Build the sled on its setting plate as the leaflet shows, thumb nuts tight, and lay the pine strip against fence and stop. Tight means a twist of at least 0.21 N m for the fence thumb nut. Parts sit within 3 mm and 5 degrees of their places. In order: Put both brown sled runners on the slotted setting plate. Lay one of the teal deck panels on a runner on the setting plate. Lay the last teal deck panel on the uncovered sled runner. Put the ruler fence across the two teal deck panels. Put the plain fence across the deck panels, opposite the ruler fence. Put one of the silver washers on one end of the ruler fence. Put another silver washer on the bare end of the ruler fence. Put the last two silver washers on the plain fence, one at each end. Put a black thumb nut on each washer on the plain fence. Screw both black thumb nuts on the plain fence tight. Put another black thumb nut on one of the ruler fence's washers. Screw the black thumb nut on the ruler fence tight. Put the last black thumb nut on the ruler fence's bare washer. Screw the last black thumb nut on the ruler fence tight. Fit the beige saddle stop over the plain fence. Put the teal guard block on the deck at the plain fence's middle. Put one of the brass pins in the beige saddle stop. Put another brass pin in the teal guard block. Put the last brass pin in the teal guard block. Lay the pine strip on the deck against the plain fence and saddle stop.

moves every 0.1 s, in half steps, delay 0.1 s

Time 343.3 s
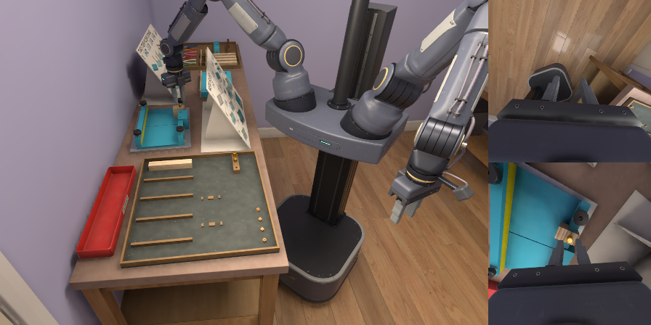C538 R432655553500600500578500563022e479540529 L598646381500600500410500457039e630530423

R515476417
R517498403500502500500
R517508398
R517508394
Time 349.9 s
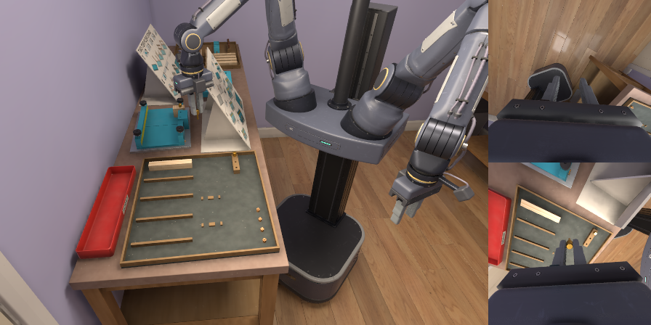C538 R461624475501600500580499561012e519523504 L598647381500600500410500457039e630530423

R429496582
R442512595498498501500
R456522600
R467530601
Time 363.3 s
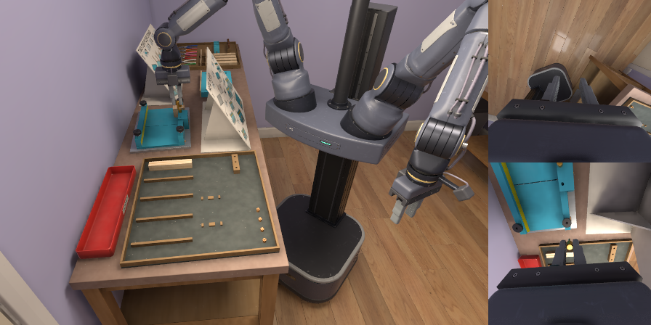C538 R441634506501600499599499514012e503529503 L598646381500600500410500457039e630530424

R484562590
R484560586
R485552574
R490538556501498502500
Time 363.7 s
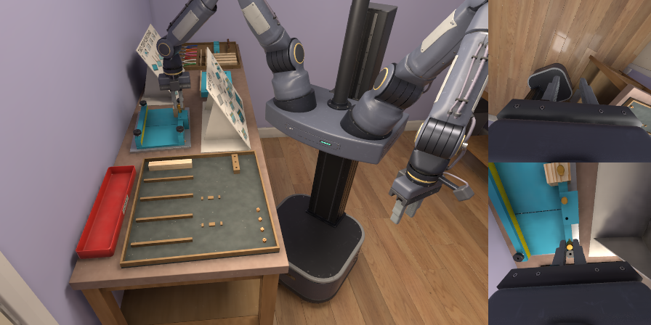C538 R437648525501600499599499515012e490535509 L598646381500600500410500457039e630530424

R495518531
R501504511
hold
hold
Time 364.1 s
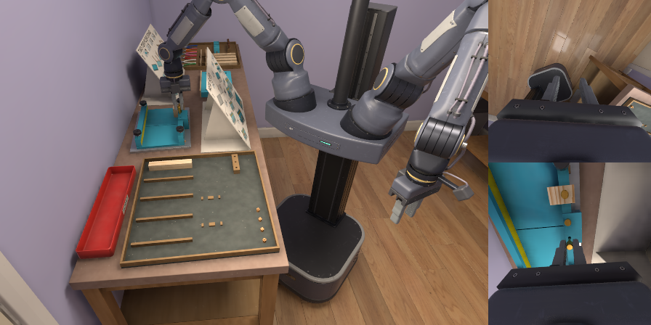C538 R436653532501600500599499516012e485538512 L598646381500600500410500456039e630530423

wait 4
R502500499
R503504496
R503508496
R502510499
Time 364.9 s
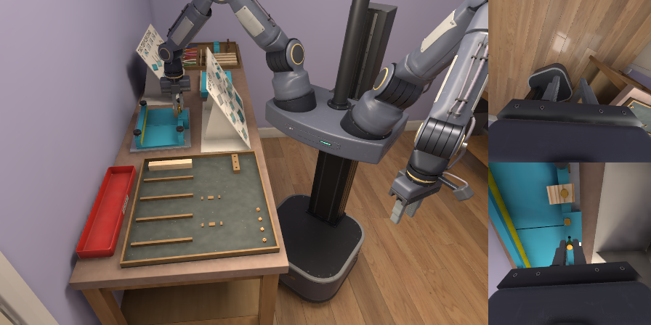C538 R436654532501600500599499516012e485538512 L598646381500600500410500457039e630530423

R501510502
R501508502
R501508502
R501508502
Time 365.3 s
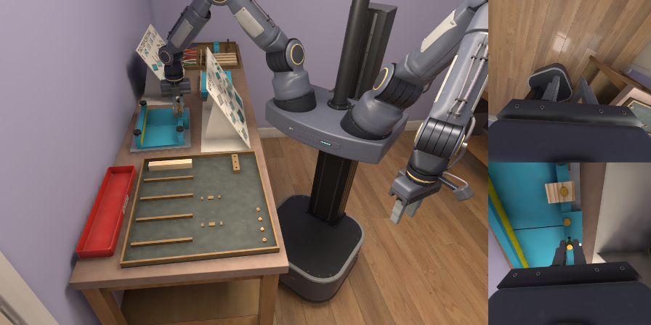C538 R436656531501600500599499516012e484539512 L598646381500600500410500457039e630530423

R501508502
R502510499
R502510499
R503510501
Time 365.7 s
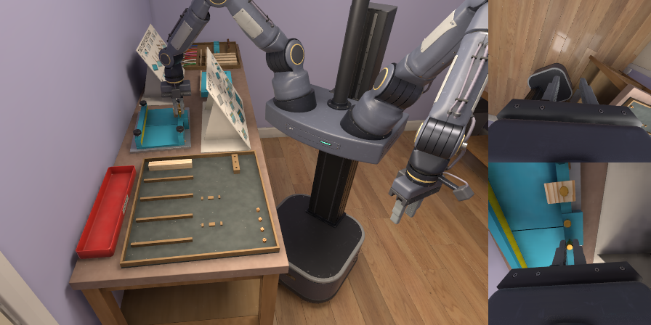C538 R436658531501600500599499516012e482540511 L598646381500600500410500457039e630530423

R503508501
R503510501
R503510501
R503508501
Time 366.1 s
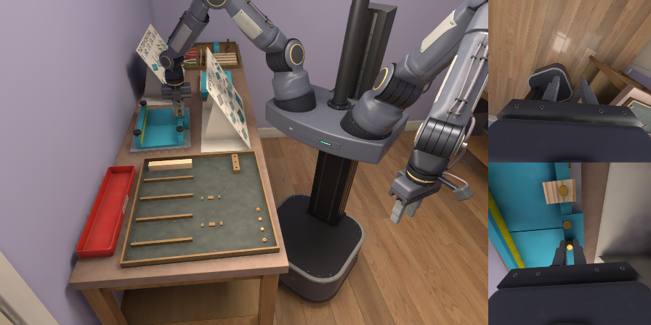C538 R436661532500600500599500516012e481542511 L598646381500600500410500457039e630530423

R503506501
R503502501500502500500
R503498501500500500500
hold
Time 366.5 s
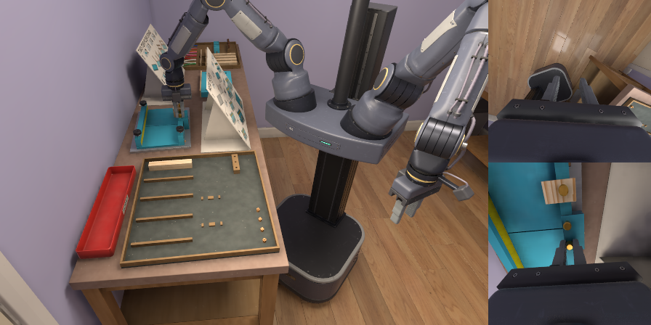C538 R436662532500600500599500515012e480542511 L598646381500600500410500457039e630530423

hold
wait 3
R503498501500502500514
R503498501500502500510
hold
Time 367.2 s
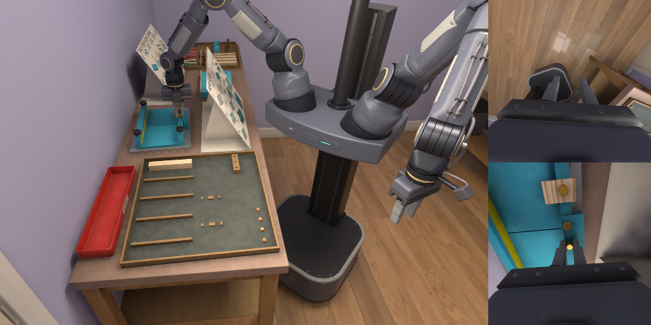C538 R436662532500600500599500515012e481542511 L598646381500600500410500457039e630530424

hold
hold
hold
R500500500
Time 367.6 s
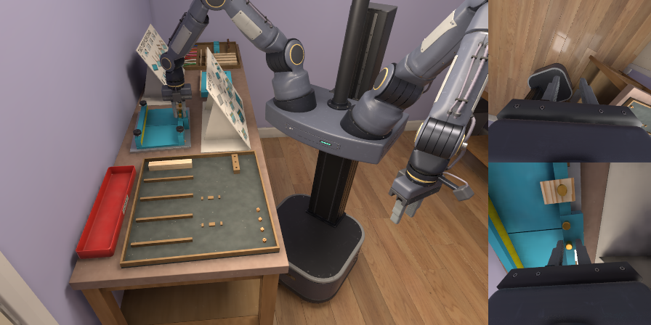C538 R436662532500600500599500515022e481542511 L598646381500600500410500457039e630530424

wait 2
R501498502
hold
R501494502
R502474499500498500500
R502452495500494500515
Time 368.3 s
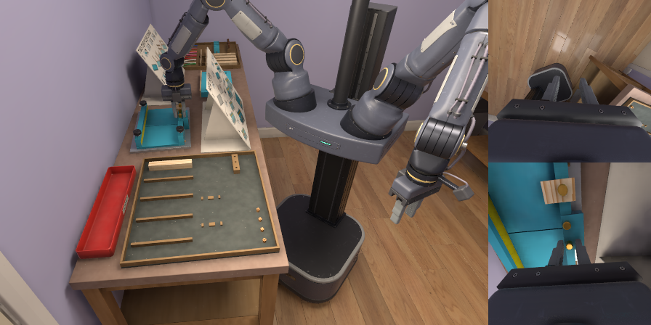C538 R436661531500600500599500515022e481542511 L598646381500600500410500457039e630530423

R502452477500484500500
R502464459500472500500
R500480451500466500500
R499492449500464500500
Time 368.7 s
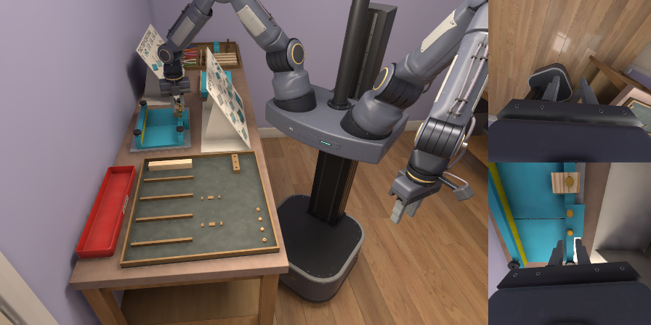C538 R436653526500600500596500527022e487537511 L598646381500600500410500456039e630530424

R501498448500464500500
R501500448500464500500
R501500448498462501500
R501500448498462501500
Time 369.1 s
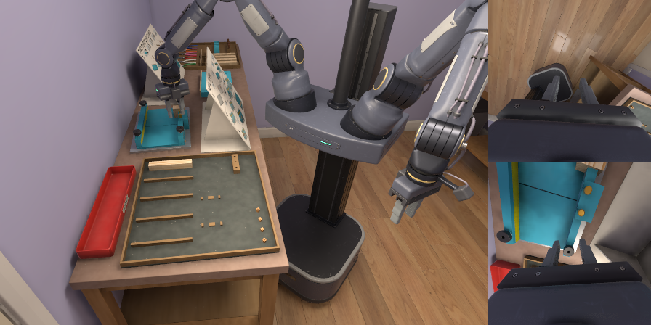C538 R436652515500600500586500552037e489536508 L598646381500600500410500457039e630530423

R500498446500464500500
R501498448500464500500
R501498448500464500500
R501498448500464500500
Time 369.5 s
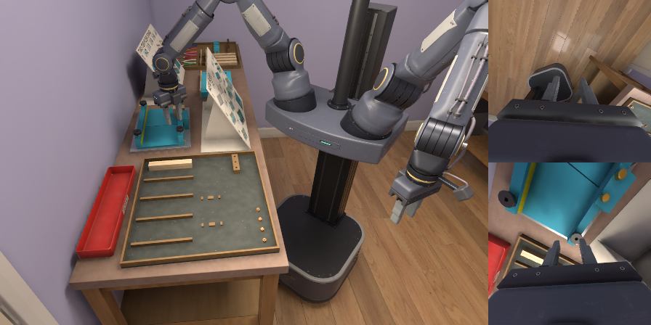C538 R436652503500600500568500573037e490536505 L598646381500600500410500457039e630530424

R501500448500464500500
R499500449500464500500
R501500448499464498500
R501498448497464499500
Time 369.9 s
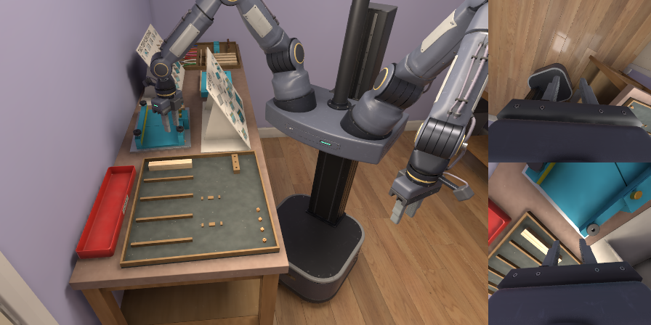C538 R436652492500600501546499589037e490538502 L598646381500600500410500457039e630530424

R500498446498462501500
R501498448500464500500
R501498448500464500500
R499502449498464501500
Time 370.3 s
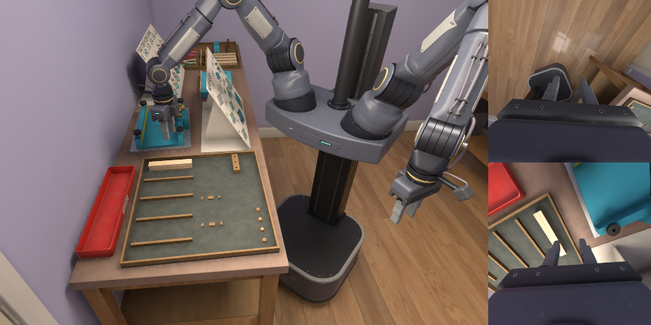C538 R436652480501600500520500598037e490540499 L598646381500600500410500457039e630530424

R500516451498464501500
R500530455500468500500
R499544471500480500500
R501550488
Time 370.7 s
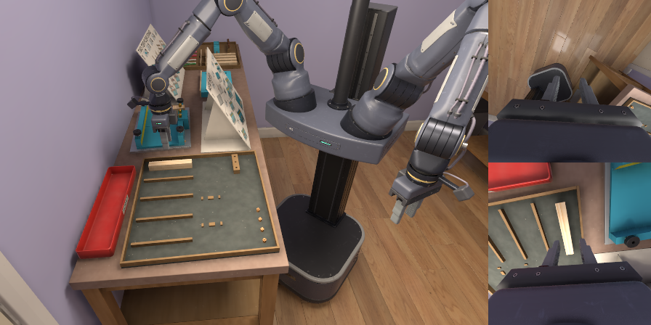C538 R436655469500600500493500600037e488544494 L598646381500600500410500457039e630530424

R502532499
hold
hold
hold
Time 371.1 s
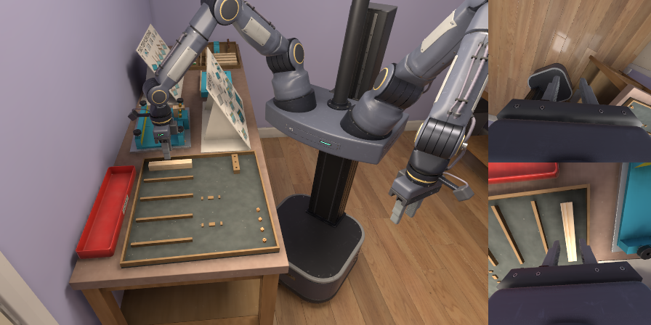C538 R436662467500600500490500599037e486548492 L598646381500600500410500457039e630530424

R502518504500498500500
R502538504501496502500
R502544504
R501536502
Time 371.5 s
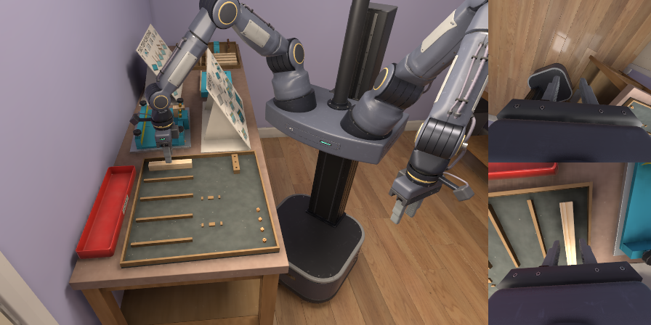C538 R436668467500600500488500599037e484551491 L598646381500600500410500457039e630530424

R501532502
R501524502
R501512502
hold
